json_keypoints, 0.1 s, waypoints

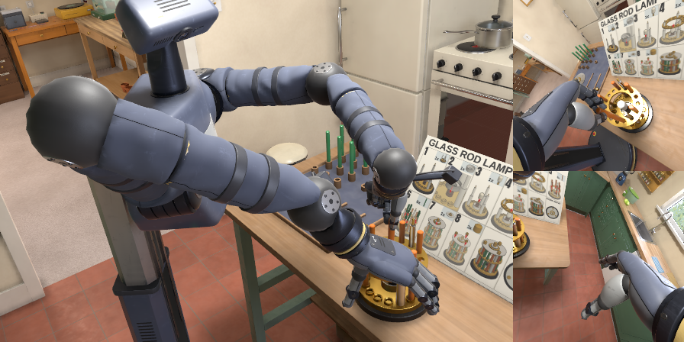R 413 -372 340, 0 0 -100, 100 0 0, 96, tips 15 -12 123, 21 106 124, 4 106 125, -13 107 122, -28 104 102. L 486 -81 269, -1 3 -100, -11 -99 -3, 4, tips 16 -37 124, 24 -56 125, 6 -55 126, -10 -43 56, -22 -42 51. Base. Camera 287 -917 892, -8 87 -49, 99 3 -11
{"right": {"points": [413.5, -372.4, 460.0, 355.5, -372.3, 340.0, 471.5, -372.3, 340.0], "thumb": [14.9, -11.9, 123.1], "index": [21.1, 105.6, 124.2], "middle": [3.9, 106.2, 125.3], "ring": [-12.6, 106.7, 121.6], "little": [-28.2, 104.4, 102.2]}, "left": {"points": [487.1, -84.5, 389.3, 484.8, -92.8, 269.0, 487.4, -69.2, 269.7], "thumb": [16.3, -36.6, 124.4], "index": [24.1, -55.5, 125.3], "middle": [5.6, -55.3, 125.7], "ring": [-10.0, -42.9, 56.0], "little": [-21.9, -42.2, 51.1]}, "base": [0.0, 0.0, 0.000]}

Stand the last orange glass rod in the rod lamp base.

{"right": {"points": [413.7, -372.3, 460.1, 355.6, -372.3, 340.1, 471.6, -372.2, 340.1]}, "left": {"points": [488.6, -84.1, 387.6, 482.8, -90.7, 267.5, 485.2, -70.8, 268.0], "thumb": [15.3, -45.6, 121.4], "index": [23.1, -50.5, 123.3], "middle": [5.6, -49.3, 122.7], "ring": [-10.2, -43.2, 55.8], "little": [-21.4, -41.7, 51.4]}, "base": [0.0, 0.0, -0.001]}
